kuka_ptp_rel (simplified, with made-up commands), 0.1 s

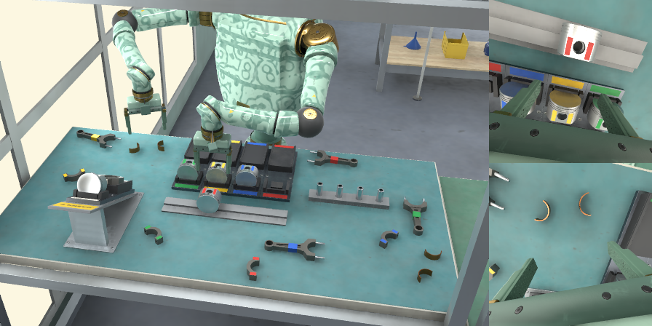R joints 89 43 -102 106 109 -91 38, 439 -198 130, -1 0 -100, -80 60 1, 110. L joints 64 30 -70 97 105 -119 131, 460 132 119, 0 -1 -100, 50 -87 1, 88. Torso joints 399. Base. Camera 1541 1127 1152, -64 -51 -57, -63 78 1

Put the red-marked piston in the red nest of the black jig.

L: PTP_REL {A1 0.07, A2 -0.73, A3 0.95, A4 -4.03, A5 -1.05, A6 0.88, A7 -3.93}
